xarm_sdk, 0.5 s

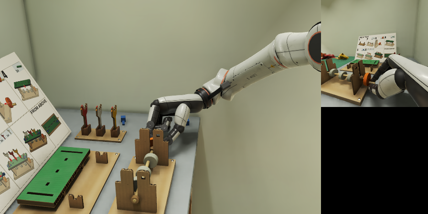R 566 -170 41, 16 71 -69, 94 10 32, 0, tips 22 52 177, 23 78 178, 9 64 89, -15 61 79, -31 59 72. Base. Camera 301 630 534, 27 -87 -41, -96 -29 -1
arm.set_servo_cartesian([565.7, -170.0, 40.7, 155.0, -40.7, 113.1])
arm.set_gripper_position(0)
arm.move_thumb(21.9, 52.3, 176.6)
arm.move_index(22.9, 78.3, 178.3)
arm.move_middle(9.4, 64.4, 88.5)
arm.move_ring(-14.7, 60.6, 79.1)
arm.move_little(-31.2, 59.2, 71.7)
base.move(0.0, 0.0, 0.0)

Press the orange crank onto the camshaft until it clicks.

arm.set_servo_cartesian([564.8, -166.1, 41.3, 155.0, -40.7, 113.1])
arm.move_thumb(23.6, 60.7, 174.3)
arm.move_index(23.9, 69.9, 175.4)
arm.move_middle(9.4, 64.5, 88.5)
arm.move_ring(-14.2, 60.4, 79.4)
arm.move_little(-30.3, 58.5, 72.5)
base.move(-0.1, 0.0, 0.0)
